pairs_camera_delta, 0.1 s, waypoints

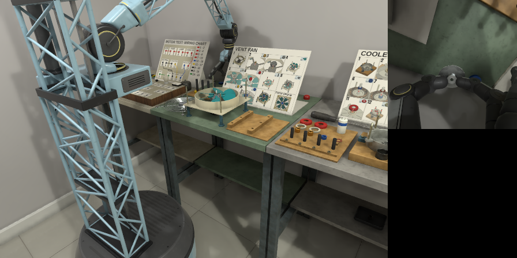R 227 -326 1645, 10 87 49, -92 -10 37, 14, tips 0 -21 157, 30 122 159, 0 17 160, -30 124 158. Camera 1322, -8 -89 -45

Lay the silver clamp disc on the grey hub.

position x=-3 y=-45 z=-23 rotation rx=-0.2 ry=-0.1 rz=+0.3 grip=-14 thumb thumb_x=+0 thumb_y=+2 thumb_z=-2 index index_x=+0 index_y=+0 index_z=+0 middle middle_x=+0 middle_y=-4 middle_z=-2 ring ring_x=+0 ring_y=+0 ring_z=+0
